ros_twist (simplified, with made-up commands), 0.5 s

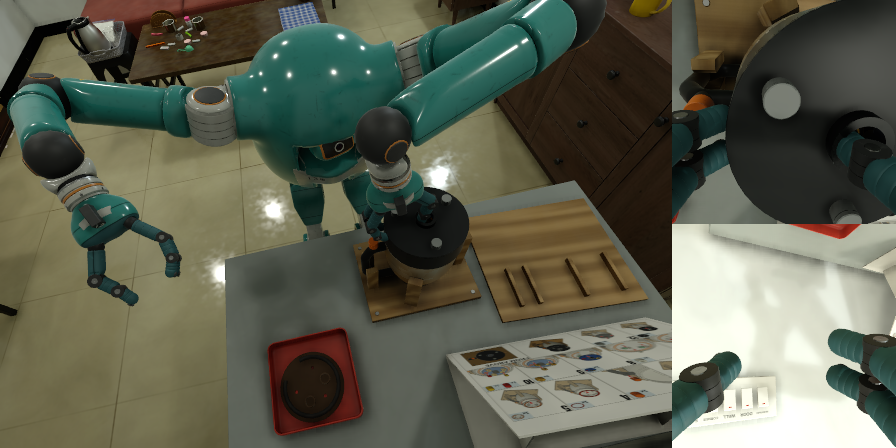R 475 -323 322, 75 39 -54, -46 89 0, 50, tips 0 -34 145, 12 34 147, -12 33 146. L 424 92 233, -1 16 -99, 0 99 16, 56, tips 0 36 145, 12 -37 147, -12 -37 147. Base. Camera 745 -34 784, -54 1 -84, 19 97 -11

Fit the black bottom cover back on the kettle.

right_twist: {linear: {x: 0.000, y: 0.000, z: 0.000}, angular: {x: 0.00, y: 0.00, z: 0.00}}
right_gripper: {position: 0.051}
right_thumb: {thumb_x: 0.000, thumb_y: 0.000, thumb_z: 0.000}
right_index: {index_x: 0.000, index_y: 0.000, index_z: 0.000}
right_middle: {middle_x: 0.000, middle_y: 0.000, middle_z: 0.000}
left_twist: {linear: {x: 0.000, y: 0.000, z: -0.010}, angular: {x: 0.00, y: 0.00, z: 0.00}}
left_gripper: {position: 0.057}
left_thumb: {thumb_x: 0.000, thumb_y: 0.061, thumb_z: 0.016}
left_index: {index_x: 0.000, index_y: -0.048, index_z: 0.010}
left_middle: {middle_x: 0.000, middle_y: -0.048, middle_z: 0.010}
cmd_vel: {linear: {x: 0.000, y: 0.000}, angular: {z: 0.000}}
